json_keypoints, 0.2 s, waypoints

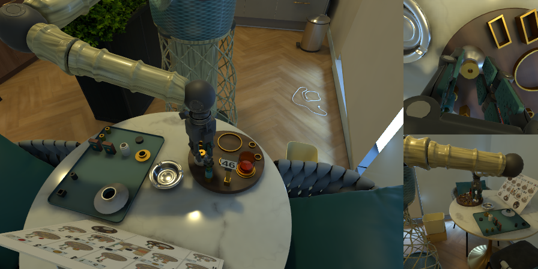R 677 -133 824, -1 1 -100, -29 96 1, 31. Camera 1169 -229 1431, -68 13 -72, 22 98 -3
{"arm": {"points": [678.6, -134.4, 944.4, 684.8, -157.7, 824.1, 669.8, -109.0, 824.7]}}

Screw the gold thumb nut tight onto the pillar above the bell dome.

{"arm": {"points": [678.9, -134.2, 944.0, 691.2, -155.0, 823.8, 663.3, -112.4, 824.3]}}
